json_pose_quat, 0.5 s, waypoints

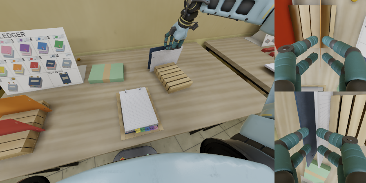R 604 -292 172, 31 5 -95, -94 -15 -32, 12, tips 18 -27 131, 19 1 127, -19 2 127, -19 -26 132. L 392 485 177, 0 0 -100, 100 4 0, 6, tips 18 11 131, 19 -11 131, -19 -12 131, -19 11 131. Base. Camera 126 -12 447, 58 -11 -80, -18 -98 0
{"right": {"position": [0.604, -0.292, 0.172], "rotation": [0.123, -0.751, 0.640, -0.103], "gripper": 0.012, "thumb": [0.018, -0.027, 0.131], "index": [0.019, 0.001, 0.127], "middle": [-0.019, 0.002, 0.127], "ring": [-0.019, -0.026, 0.132]}, "left": {"position": [0.392, 0.485, 0.177], "rotation": [0.001, 0.692, 0.722, 0.000], "gripper": 0.006, "thumb": [0.018, 0.011, 0.131], "index": [0.019, -0.011, 0.131], "middle": [-0.019, -0.012, 0.131], "ring": [-0.019, 0.011, 0.131]}, "base": [0.000, 0.000, 0.000]}

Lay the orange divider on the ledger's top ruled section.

{"right": {"gripper": 0.013, "thumb": [0.018, -0.028, 0.132], "index": [0.019, 0.001, 0.128]}, "left": {"position": [0.392, 0.485, 0.154], "index": [0.019, -0.012, 0.131], "ring": [-0.019, 0.012, 0.131]}}
